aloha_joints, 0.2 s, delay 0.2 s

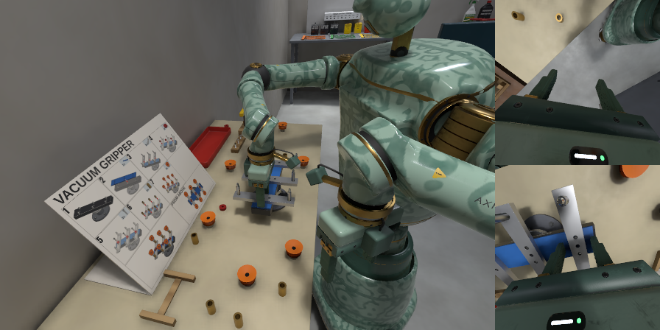R joints 103 4 -97 91 -118 99 -100, 441 48 88, 1 0 -100, 41 91 1, 48. L joints 117 82 -92 129 144 -124 13, 362 356 182, 0 -1 -100, -98 -22 0, 74. Torso joints 286. Base. Camera 545 597 566, -10 -83 -55, -98 17 -7
[2.036, 1.432, -1.609, 2.244, 2.521, -2.160, 0.228, 0.68, 1.798, 0.077, -1.698, 1.594, -2.051, 1.733, -1.739, 0.44, 0.286, 0.000, 0.000, 0.000]

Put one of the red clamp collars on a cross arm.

[2.040, 1.432, -1.608, 2.245, 2.526, -2.164, 0.231, 0.68, 1.851, 0.092, -1.649, 1.573, -2.031, 1.811, -1.744, 0.44, 0.285, 0.000, 0.000, 0.000]
